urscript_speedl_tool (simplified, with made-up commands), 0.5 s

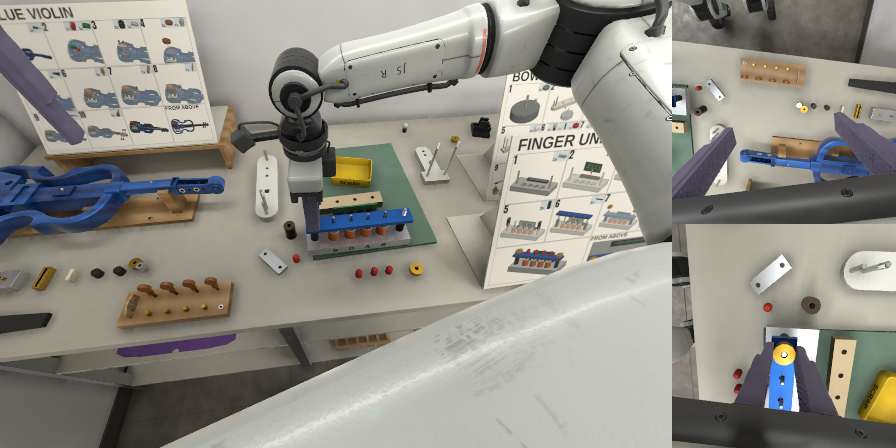R -45 404 318, 0 100 0, -5 0 100, 27. L -357 163 227, 0 100 0, -93 0 -37, 128. Base. Head -22 53. Camera 509, 0 80 60, 100 0 0

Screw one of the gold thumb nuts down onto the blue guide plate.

right: speedl(in_tool([0.000, -0.003, 0.000, 0.01, 0.01, 2.05]), a=5)
right: rq_move(211)
left: speedl(in_tool([0.000, 0.000, 0.000, 0.00, 0.00, 0.00]), a=5)
left: rq_move(0)
set_base([0.000, 0.000, 0.000])
set_head([0.00, 0.00])
